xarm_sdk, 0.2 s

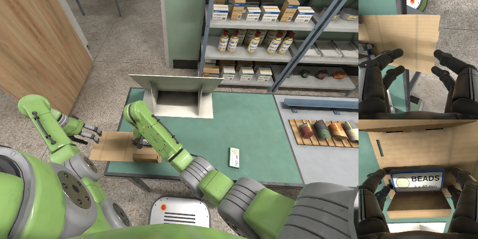R 408 183 880, 0 0 -100, 0 100 0, 119, tips 18 -67 147, 18 67 147, -18 67 147, -18 -67 147. L 379 439 930, 0 -33 -94, -2 94 -33, 54, tips 18 35 146, 18 -35 146, -18 -35 146, -18 35 146. Base. Head 4 58. Camera 102 8 1598, 53 4 -85, 7 -100 0
right.set_servo_cartesian([408.1, 182.6, 879.9, -179.9, 0.0, -179.9])
right.set_gripper_position(799)
right.move_thumb(18.5, -67.4, 147.3)
right.move_index(18.4, 67.2, 146.9)
right.move_middle(-18.4, 67.4, 147.0)
right.move_ring(-18.4, -66.9, 146.8)
left.set_servo_cartesian([379.3, 438.7, 930.2, -160.6, -0.6, -178.9])
left.set_gripper_position(363)
left.move_thumb(18.1, 35.1, 146.2)
left.move_index(18.4, -34.8, 146.3)
left.move_middle(-18.4, -34.7, 146.1)
left.move_ring(-18.4, 35.0, 146.4)
base.move(0.0, 0.0, 0.0)
head.move(4.1, 58.1)

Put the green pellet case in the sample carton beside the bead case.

right.set_servo_cartesian([408.2, 182.5, 885.6, -179.9, 0.0, -179.9])
right.set_gripper_position(796)
right.move_thumb(18.5, -67.3, 147.3)
right.move_index(18.4, 67.1, 147.0)
right.move_ring(-18.4, -66.8, 146.9)
left.set_servo_cartesian([379.4, 438.8, 930.2, -160.6, -0.7, -178.9])
left.set_gripper_position(366)
left.move_thumb(18.1, 35.3, 146.2)
left.move_index(18.4, -35.1, 146.3)
left.move_middle(-18.4, -34.3, 146.1)
left.move_ring(-18.4, 35.3, 146.4)
base.move(0.1, 0.0, 0.0)
